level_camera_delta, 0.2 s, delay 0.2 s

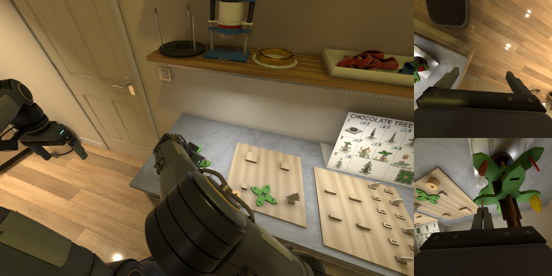R -34 544 417, 36 82 45, -78 0 63, 2. L -473 423 335, 0 100 0, -100 0 -3, 110. Base. Camera 1586, 0 71 70, 100 0 0

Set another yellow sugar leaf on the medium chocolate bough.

R500503499500500500502 L500500500 B500500500
